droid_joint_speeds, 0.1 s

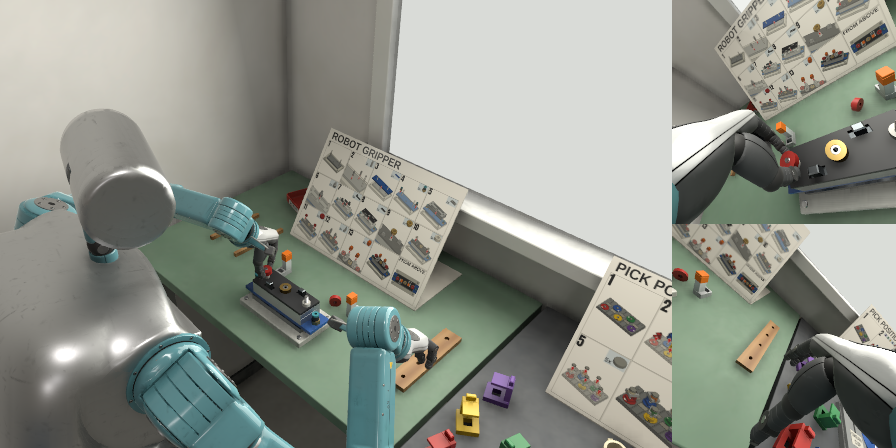R joints 36 35 -14 130 30 -104 33, 488 -255 108, 0 0 -100, 100 0 0, 96, tips 15 -12 123, 21 106 124, 4 106 125. L joints 76 38 -73 123 37 -109 97, 494 168 91, 0 0 -100, -90 -44 0, 9, tips 15 -29 124, 15 -63 125, 7 -43 71. Torso joints 232. Base. Camera -133 -734 970, 56 60 -57, 75 -67 3

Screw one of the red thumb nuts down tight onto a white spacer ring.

[0.00, 0.00, 0.00, -0.01, 0.00, 0.01, -0.01, 0.00, 0.000, 0.000, 0.000, 0.000, 0.000, 0.000, 0.000, 0.000, 0.000, 0.00, 0.29, -0.01, 0.14, 0.04, 0.59, -0.66, 1.00, 0.000, 0.000, 0.000, 0.000, 0.000, 0.000, 0.000, 0.000, 0.000, 0.000, 0.000, 0.000, 0.00]
